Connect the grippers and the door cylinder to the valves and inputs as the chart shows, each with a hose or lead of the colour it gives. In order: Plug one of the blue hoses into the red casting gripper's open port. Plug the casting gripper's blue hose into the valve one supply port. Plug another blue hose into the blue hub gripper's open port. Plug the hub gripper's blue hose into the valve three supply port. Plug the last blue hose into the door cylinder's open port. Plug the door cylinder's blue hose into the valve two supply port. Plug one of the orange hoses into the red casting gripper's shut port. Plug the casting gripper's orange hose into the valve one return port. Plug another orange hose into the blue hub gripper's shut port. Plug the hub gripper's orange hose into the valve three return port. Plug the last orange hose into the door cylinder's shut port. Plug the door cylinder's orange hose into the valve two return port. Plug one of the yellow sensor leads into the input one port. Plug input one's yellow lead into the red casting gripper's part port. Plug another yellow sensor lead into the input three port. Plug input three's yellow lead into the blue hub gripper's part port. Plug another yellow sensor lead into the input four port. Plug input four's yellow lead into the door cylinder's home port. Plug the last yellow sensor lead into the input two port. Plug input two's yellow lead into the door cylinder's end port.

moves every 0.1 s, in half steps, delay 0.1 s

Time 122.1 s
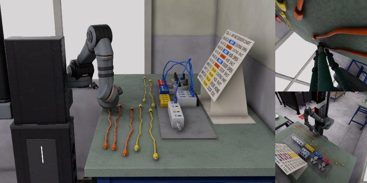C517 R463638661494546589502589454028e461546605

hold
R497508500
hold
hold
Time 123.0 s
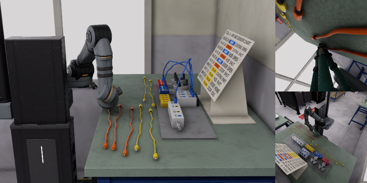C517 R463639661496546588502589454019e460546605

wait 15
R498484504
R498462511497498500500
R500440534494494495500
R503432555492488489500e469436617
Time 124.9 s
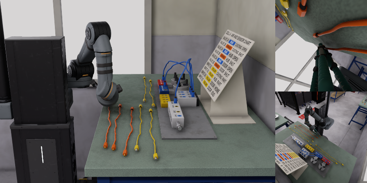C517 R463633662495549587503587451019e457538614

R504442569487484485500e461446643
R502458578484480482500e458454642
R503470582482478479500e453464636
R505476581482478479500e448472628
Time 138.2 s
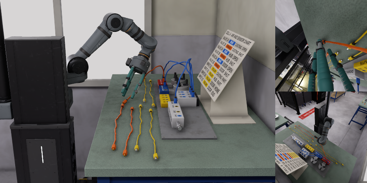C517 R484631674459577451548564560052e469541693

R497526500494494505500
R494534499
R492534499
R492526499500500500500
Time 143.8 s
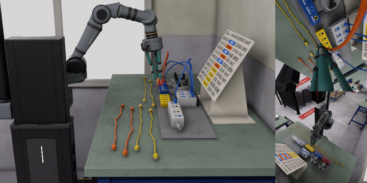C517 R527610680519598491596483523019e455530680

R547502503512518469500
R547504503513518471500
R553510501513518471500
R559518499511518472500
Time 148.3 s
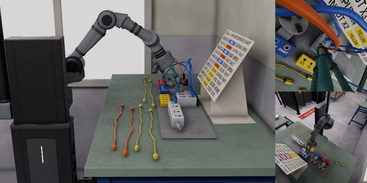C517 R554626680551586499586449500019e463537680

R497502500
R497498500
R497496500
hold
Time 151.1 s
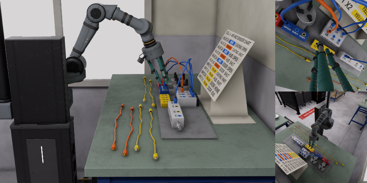C517 R531615680532594508592471475040e451528676

R463484497522520523500
R464486492521520522500
R463488487521520522500
R463492483524520522500
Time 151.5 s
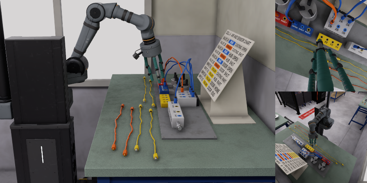C517 R523612679519596520590491457052e451527671

R466494478524520522500
R468496474522520523500
R470496473521520522500
R471500471521520522500
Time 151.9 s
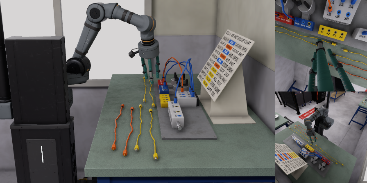C517 R515610673508594534582513444052e454527663

R470502470522520523500
R474502467522520523500
R474502465521520522500
R474502465521520522500
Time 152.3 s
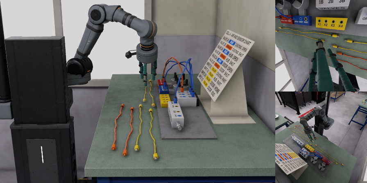C517 R509611666499588548568536436052e458529653

R475504466521520522500
R475510466523520521500
R475512466523520521500
R476514468521520522500
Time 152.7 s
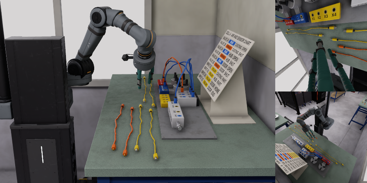C517 R504612659495578563550556435052e461531641

R478518467520520520500
R479522468520520520500
R479524471521520522500
R480528470521520522500
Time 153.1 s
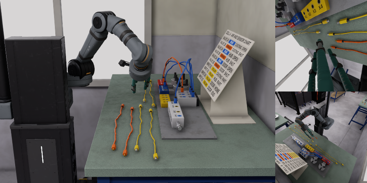C517 R499616653494567574533571438052e464535632

R481530471521520522500
R481532474520520520500
R482536476520520520500
R483544473516516518500
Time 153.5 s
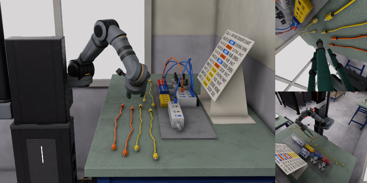C517 R495623647497553585511584447052e467542618

R483552473512512513500
R485546479505508506500
R488534487
R492518493
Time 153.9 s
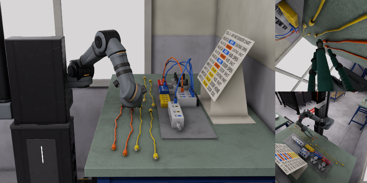C517 R491633642500546589499589454052e469552606

hold
hold
hold
hold
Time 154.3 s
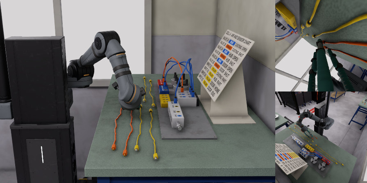C517 R491634641500547588500588453052e468553605

R498508504501502502476
R496514508501504502500
R499518513
R505520516
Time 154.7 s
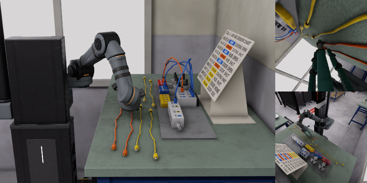C517 R490636643501546589498589454044e468554605

R509518516
R507514512
R505508506
hold
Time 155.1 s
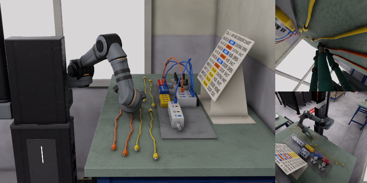C517 R492639645501546589498589454028e470556606

hold
hold
hold
R501506504500502497500
R500506503502502499473
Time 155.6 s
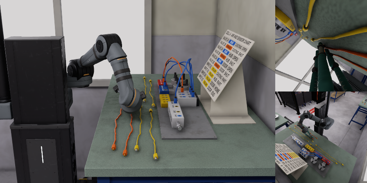C517 R492639645501546589498589454028e470556606

R500508503500502500500
R500510503
hold
hold
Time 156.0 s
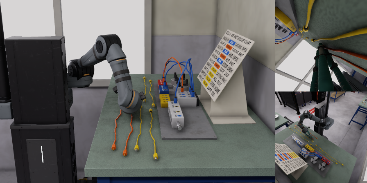C517 R492639645504545589498589455020e470556605

hold
hold
hold
hold
hold
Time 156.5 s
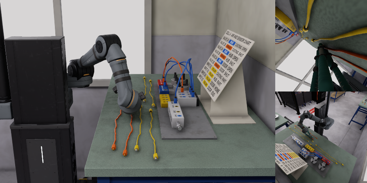C517 R492639645504545589498589455019e470557605

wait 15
R495484506
R493460515497498500500
R495438534494494495500
R496430552490488490500
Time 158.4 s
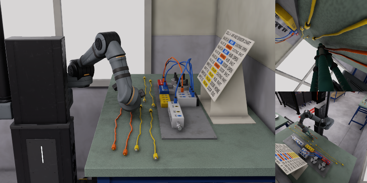C517 R491635646503546589498589454019e468552608

R495442568485482483500
R496458575481478481500
R495470578480476480500
R495478581480478480500
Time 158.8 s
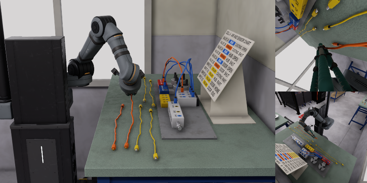C517 R490622662498558581517580443019e461535634

R493484582479478478500
R492486583479478478500
R492488583477478479500
R492488583477478479500
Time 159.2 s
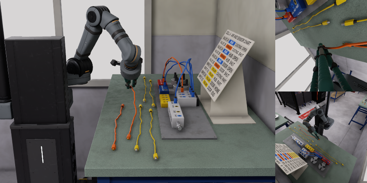C517 R489619681496572570539565435019e451528656

R490490584479478478500
R491490586479480478500
R490490584479480478500
R488490585479478478500
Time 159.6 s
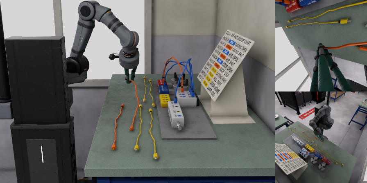C517 R487617699498583555559546434019e438524673

R488492585479478478500
R488492585479478478500
R491490586479480478500
R496492582479480478500
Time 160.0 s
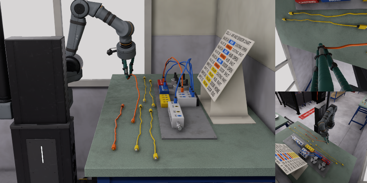C517 R484615718503591540576524440019e427523685

R515492571479478478500
R536492553478478477500
R555494517479478478500
R560494483479480478500
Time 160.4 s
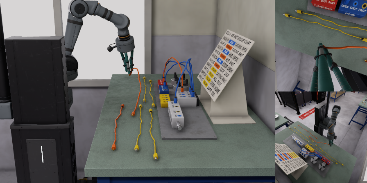C517 R488613731512596527586504450019e426524692

R559494462479480478500
R555496457478478477500
R555500457478478477500
R555500457476478478500
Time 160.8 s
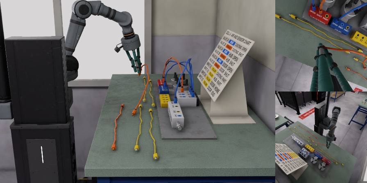C517 R502612724526596513593479469019e430525694

R555502457476480478500
R558504460476480478500
R564512468476480478500
R569520476479480478500
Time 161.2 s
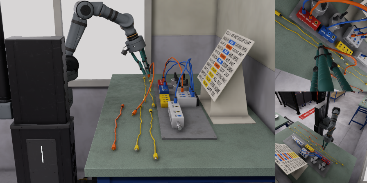C517 R515613715540592502591461489019e434526695

R572528487487488485500
R568530495495496494500
R556528499499498498500
R537522500
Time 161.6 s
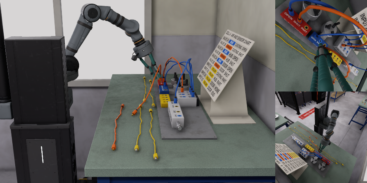C517 R529619713547588497588453500019e442530696

R518512501
hold
hold
hold
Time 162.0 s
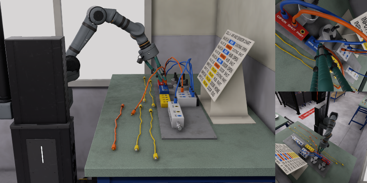C517 R534622713547588498588453501019e447533697

hold
hold
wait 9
R500508500499500498500
R500516500498500497500
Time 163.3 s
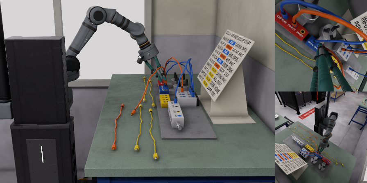C517 R534622713547588498588453500019e447533697

R499518498
R500516500
R500516500
R500518500
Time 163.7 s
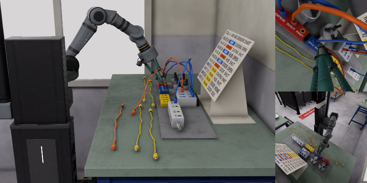C517 R534626713549587497587451501019e448534698

hold
R500508500
hold
hold
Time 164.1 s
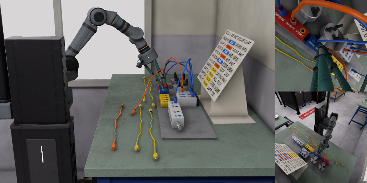C517 R534627713549587497587451501019e448534698

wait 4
R498518501
R497528500
R497530500
R497532500
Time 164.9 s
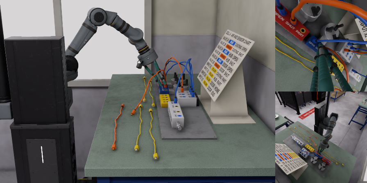C517 R534628713551586498586449501019e448535699

R498530501
hold
hold
hold
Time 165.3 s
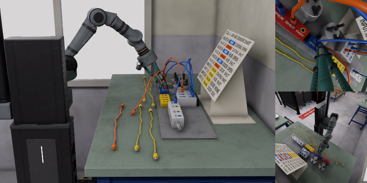C517 R534629713551586497586449501019e448535699

R498514501
R498504501
R498498501
R498496501
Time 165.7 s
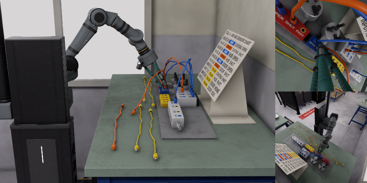C517 R534629713549587497587451501019e448535699

hold
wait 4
R498498501
R498500501502500499510
hold
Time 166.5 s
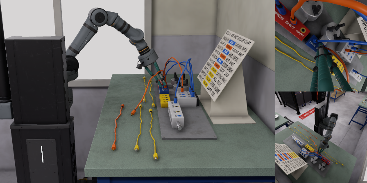C517 R534629713549587497587451501020e449535699

R500500500500500500500
hold
hold
hold
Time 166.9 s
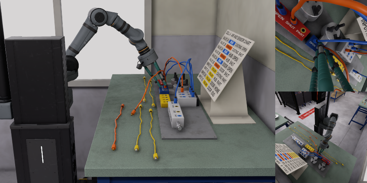C517 R534629713549587497587451501029e449535699

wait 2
R477490499
R453476497
R433462487496496505500
R427456474492490513500
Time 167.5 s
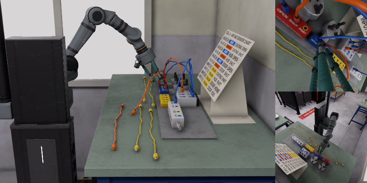C517 R529627712549587498587451501029e444532698

R438458463489484518500
R451462457486478525523
R460466450486476528500e498492474
R467472445486476528500
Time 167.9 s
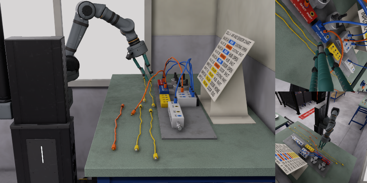C517 R514616704536593495592465517030e434525691

R471478440483478527500
R477482435483478527500
R480486433486478528500
R482490431486476528500
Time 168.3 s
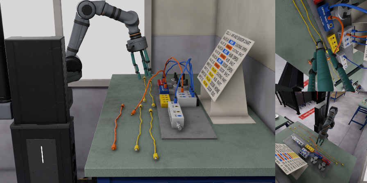C517 R508611692521597490593483534052e437525687

R483494430485476526500
R483496430485478526500
R486498431485478526500
R488500429485476526500
